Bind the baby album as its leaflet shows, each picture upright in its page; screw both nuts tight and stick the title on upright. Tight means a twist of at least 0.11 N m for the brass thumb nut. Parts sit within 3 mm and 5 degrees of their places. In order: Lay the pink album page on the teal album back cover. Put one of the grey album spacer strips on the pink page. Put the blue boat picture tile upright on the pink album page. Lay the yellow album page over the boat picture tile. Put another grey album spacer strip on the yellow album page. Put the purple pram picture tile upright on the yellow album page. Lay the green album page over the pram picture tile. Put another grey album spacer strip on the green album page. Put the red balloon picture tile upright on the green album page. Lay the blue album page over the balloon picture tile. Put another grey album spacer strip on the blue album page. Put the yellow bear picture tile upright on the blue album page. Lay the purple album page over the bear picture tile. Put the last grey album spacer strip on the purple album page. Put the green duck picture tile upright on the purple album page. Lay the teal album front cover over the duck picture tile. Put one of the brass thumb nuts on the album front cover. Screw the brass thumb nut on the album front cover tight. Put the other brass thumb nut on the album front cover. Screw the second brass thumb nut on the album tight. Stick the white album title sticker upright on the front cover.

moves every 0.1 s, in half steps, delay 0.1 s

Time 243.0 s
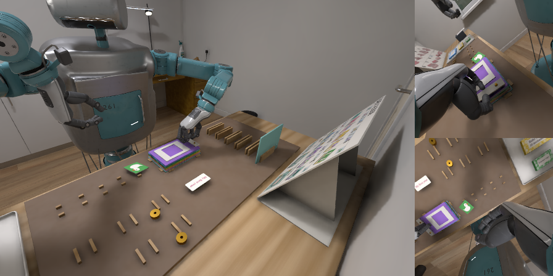C531 R428553371542550576472587459012t515533624i521561625m504560626e350531328 L487595405494600506569500572006t517468607i518439609m506455563e521549488

L498508501499498506500
hold
L500500500
hold
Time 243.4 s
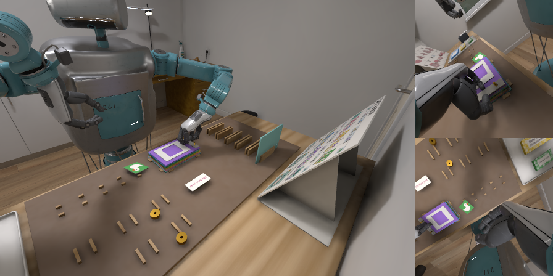C531 R428553371542550576472587459012t515533624i521561625m504560626e350531328 L487596405490599504568504573006t517468607i518439609m506455563e521550489

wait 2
Lt500497499i501505498
Lt500499499i500502499
Lt500501500i500499500
Lt500502500i500498500
Lt500503501i500497500
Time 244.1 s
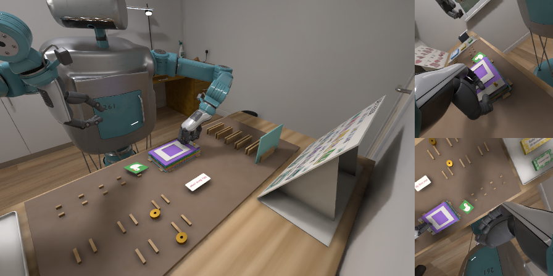C531 R428553371542550576472587459012t515533624i521561625m504560626e350531328 L487596405490599504568504573006t517468607i518439609m506455563e521550489

Lt500505500i499494499m500501503
Lt500505500i499494499m500501507
Lm500502507
Lm500500506
